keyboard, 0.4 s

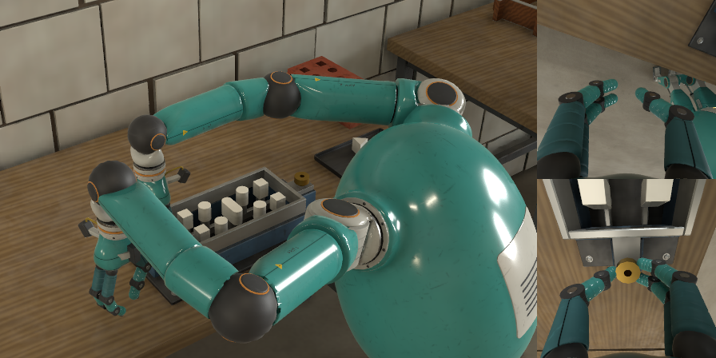R -204 1114 1380, 0 100 0, 61 0 -79, 24, tips 0 -20 146, 12 22 146, -12 19 146. L -220 1030 1106, 1 100 0, 62 0 78, 24, tips 0 21 146, 12 -20 146, -12 -20 147. Base. Camera 2059, 1 58 82, 100 -2 0

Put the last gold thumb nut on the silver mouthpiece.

R> d2 s1 q19 z7 thumb 0 -13 3 index 0 12 2 middle 0 11 2
